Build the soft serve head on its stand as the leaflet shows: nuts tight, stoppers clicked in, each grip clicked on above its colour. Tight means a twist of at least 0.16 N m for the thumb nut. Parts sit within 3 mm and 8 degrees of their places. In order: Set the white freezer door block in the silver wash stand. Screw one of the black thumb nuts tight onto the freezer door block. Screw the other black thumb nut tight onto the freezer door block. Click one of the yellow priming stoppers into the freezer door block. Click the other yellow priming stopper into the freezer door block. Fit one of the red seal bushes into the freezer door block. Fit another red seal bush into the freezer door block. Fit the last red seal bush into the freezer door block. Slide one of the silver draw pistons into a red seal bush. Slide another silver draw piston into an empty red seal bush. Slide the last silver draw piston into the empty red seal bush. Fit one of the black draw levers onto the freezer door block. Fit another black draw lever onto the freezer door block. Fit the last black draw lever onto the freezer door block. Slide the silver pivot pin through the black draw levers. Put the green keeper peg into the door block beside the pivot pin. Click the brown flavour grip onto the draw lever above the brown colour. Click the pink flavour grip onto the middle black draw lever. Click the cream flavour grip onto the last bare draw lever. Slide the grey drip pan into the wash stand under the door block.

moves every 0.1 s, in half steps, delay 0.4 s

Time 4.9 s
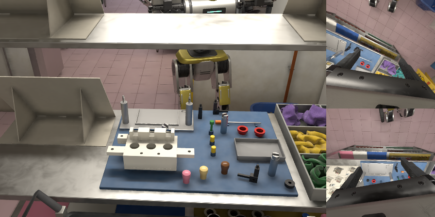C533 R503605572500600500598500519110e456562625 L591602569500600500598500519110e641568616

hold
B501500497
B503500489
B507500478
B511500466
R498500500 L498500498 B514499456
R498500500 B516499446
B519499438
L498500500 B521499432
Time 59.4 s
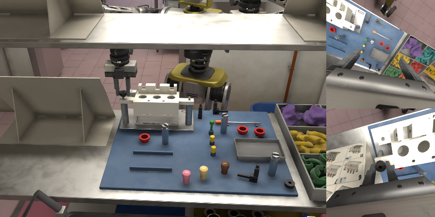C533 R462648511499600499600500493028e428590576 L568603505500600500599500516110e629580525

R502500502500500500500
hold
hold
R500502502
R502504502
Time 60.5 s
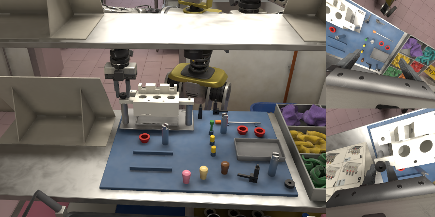C533 R462650511500600499600500492028e428591575 L568603505500600500599500516110e629580525

hold
hold
hold
hold
R500510500500504500500
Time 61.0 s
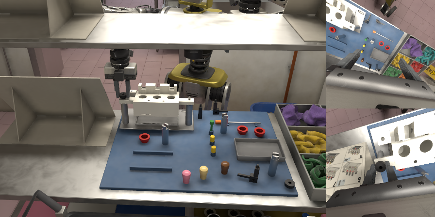C533 R462650511500600499600500492027e428591575 L568603505500600500599500516110e629580525

R500508500500512500500
R500506502502524500500
R500506502502536500500
R502506502502554500505
R502506500500570500500e504488500
R502506502500578498500e504486500
R502506502500580498500
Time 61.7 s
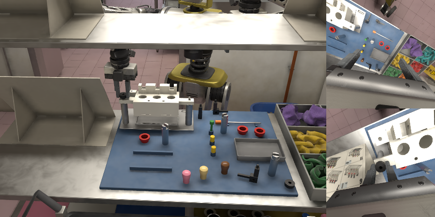C533 R462650511500600499598500479027e428591575 L568603505500600500599500516110e629580525

R502506502502580500500
R502506502502580500500
R502506502500580498500
R502506500500580498500
R502506500500580498500e504488500
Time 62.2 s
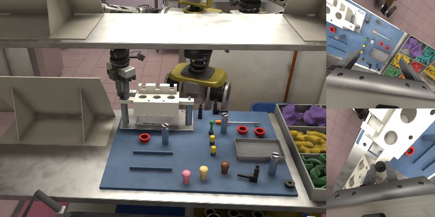C533 R462651511500600499565500424027e429588576 L568603505500600500599500516110e629580525

R502506500500580500500
R502506500500580500500
R502506500500580498500
R502506500500580498500
R502506500500580500500
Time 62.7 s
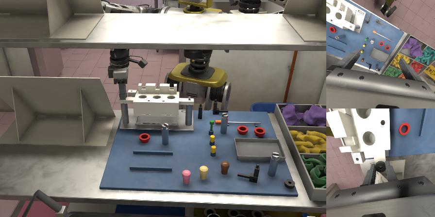C533 R462651511500600499491499400027e430585575 L568602505500600500599500516110e630580525

R502506500500580500500e508486500
R502506500500580498500e508484500
R502506500500580500500
R502506500500578500500
R502506500500564498500
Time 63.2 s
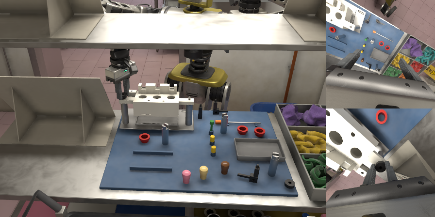C533 R462651511500600500432499426027e431584576 L568603505500600500599500516110e630580525

R502506500500546500500
R502506500500526500500
hold
hold
R502506500500516500500
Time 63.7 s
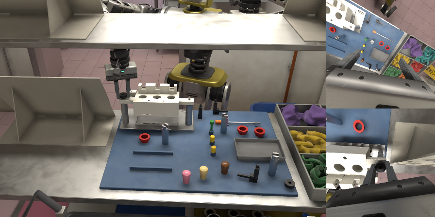C533 R462651511500600499401499485027e433580576 L568602505500600500599500516110e630580525

R502506500500532498500
R502506500500552498500
R502506500500566500500e510486498
R502506500500574500500e512482498
R502506500500576498500e512486498
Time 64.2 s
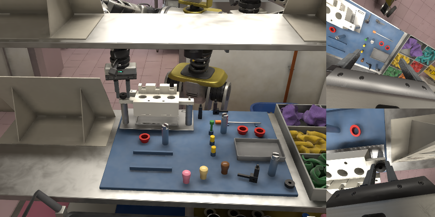C533 R462651511500600499400500501027e433579576 L568603505500600500599500516110e630580525

R502506500500576500500
R502506500500576500500e504498498
R502504500500576498500e498504498
R502504500500576498500e502500498
R502506500500576498500e500502498
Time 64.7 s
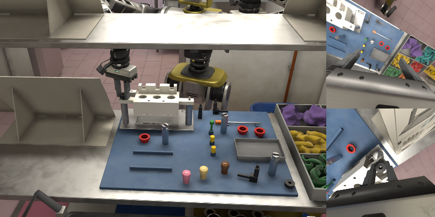C533 R462651511500600499417500556027e435576576 L568603505500600500599500516110e630580525

R502506500500576498500e496506498
R502506502500574498500e500502498
R502506502500574498500e498504500
R502506502500576500500e496506500
R502506502500576500500
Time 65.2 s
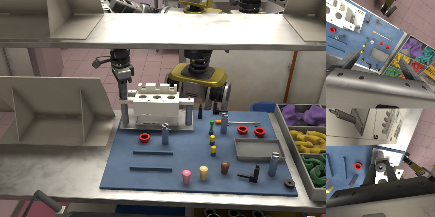C533 R462651511500600500478500598027e436576576 L568602505500600500599500516110e630580525

R502506502500576498500
R502506502500574498500
R502506502500560498500
R502506502502544500500
R502506502502524500500
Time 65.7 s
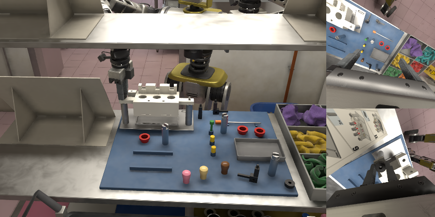C533 R462651511500600499545501589027e436575576 L568602505500600500599500516110e629580525

hold
hold
R502506502500500500514
R502506502500500500513
hold
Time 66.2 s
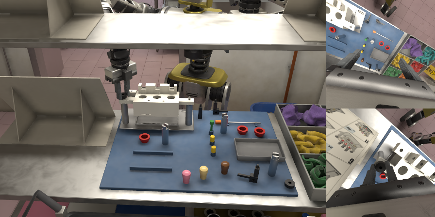C533 R462651511500600500572501570027e438573576 L568603505500600500599500516110e629580525

hold
R500498500
R500496500
R500494498500498500500
R500494498500482500500
R500498500500460500500
R498500500500434500500
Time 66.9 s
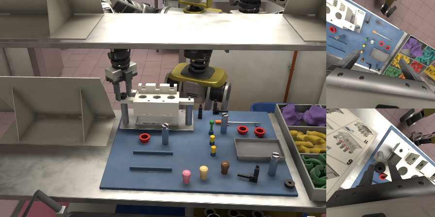C533 R462652512500600500572500570040e438573576 L568603505500600500599500516110e630580525

R500500500500414500500
R500502500500406500500
R500502500500406500500
R500500500500406500500
R500498500500404500500
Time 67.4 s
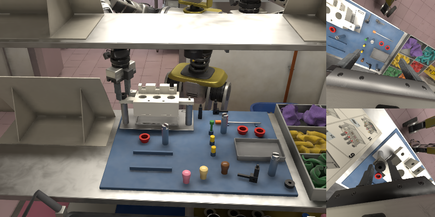C533 R462651511500600500550500587040e436575576 L568603505500600500599500516110e630580525

R500500500500404500500e494510500
R500500500500406500500
R500500500500406502500
R500500502500404502500
R500500502500404500500
